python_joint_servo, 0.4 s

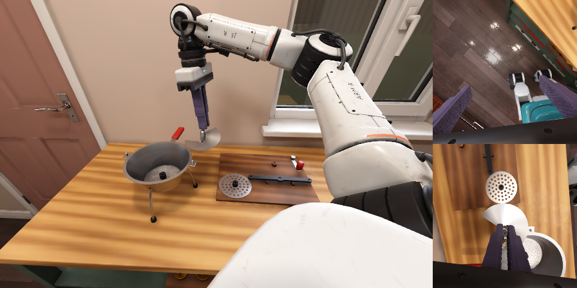R joints 125 55 -111 79 -72 109 2, 460 -399 274, -11 -4 -99, -36 93 0, 9. L joints -24 147 61 79 140 -113 42, 378 227 467, 0 0 -100, 0 -100 0, 128. Torso joints 349. Base. Head -50 34. Camera 127 -67 517, 54 -63 -56, -76 -65 0
right.servo_j([2.190, 0.954, -1.934, 1.382, -1.254, 1.904, 0.033])
right.gripper.move(0.009)
left.servo_j([-0.414, 2.559, 1.068, 1.379, 2.438, -1.968, 0.729])
left.gripper.move(0.128)
torso.move(0.349)
base.move(0.000, 0.000, 0.000)
head.move(-0.864, 0.597)

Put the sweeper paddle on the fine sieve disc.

right.servo_j([2.047, 0.637, -1.904, 1.128, -1.181, 1.880, 0.159])
right.gripper.move(0.000)
left.servo_j([-0.413, 2.559, 1.068, 1.379, 2.439, -1.968, 0.730])
